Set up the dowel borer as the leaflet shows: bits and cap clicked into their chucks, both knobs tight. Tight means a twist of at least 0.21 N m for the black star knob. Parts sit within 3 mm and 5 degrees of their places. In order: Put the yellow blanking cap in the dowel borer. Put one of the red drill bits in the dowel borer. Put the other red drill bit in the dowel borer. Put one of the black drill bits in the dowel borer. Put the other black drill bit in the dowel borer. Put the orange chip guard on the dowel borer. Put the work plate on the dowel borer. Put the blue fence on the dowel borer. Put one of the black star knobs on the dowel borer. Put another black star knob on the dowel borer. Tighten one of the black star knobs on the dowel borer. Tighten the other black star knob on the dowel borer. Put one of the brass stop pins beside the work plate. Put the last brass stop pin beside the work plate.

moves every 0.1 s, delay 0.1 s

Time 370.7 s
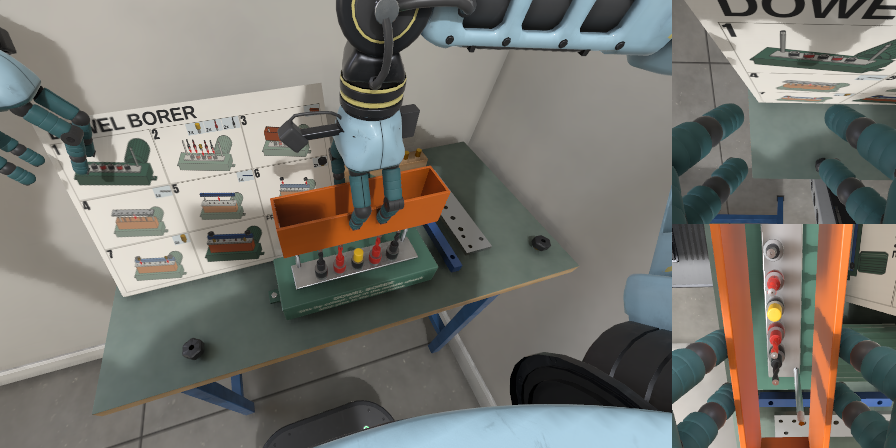C552 R508570316500600500472500596050t519467630i519533631m481533631r481467631e584519308 L410559323500600500596500530045t519530631i519470631m481470631r481530631e388527253 E483552

R501550499
R501554499e499516508
R501548498
R501539498
R500527498
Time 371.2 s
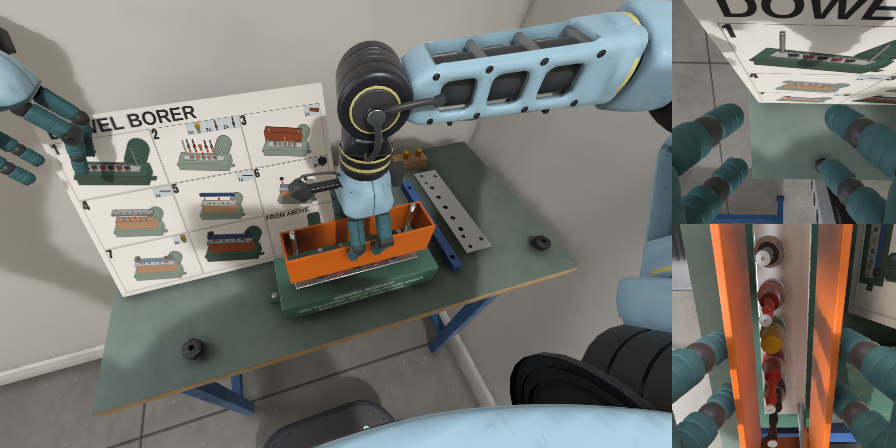C552 R508588316500600500472500596050t519467630i519533631m481533631r481467631e584525311 L410559323500600500596500530045t519530631i519470631m481470631r481530631e388527253 E483552

R500518499
R500512499
R501508499
R501505499
hold
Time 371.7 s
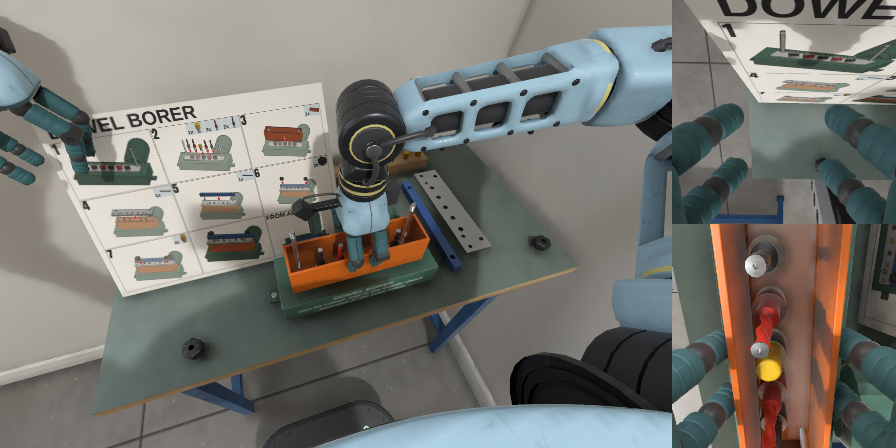C552 R508596316500600500472500596050t519467630i519533631m481533631r481467631e584528312 L410559323500600500596500530045t519530631i519470631m481470631r481530631e388527253 E483552

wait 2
Rt500509499i500485497m500485497r500516497
Rt500503499i500495499m500495499r500505499
Rt500499500i500501500m500501500r500499500
Rt500497500i500503500m500503500r500497500
Rt500495500i500505500m500505500r500495500
Rt500492500i500508500m500508500r500492500
Rt500495500m500506500r500494500
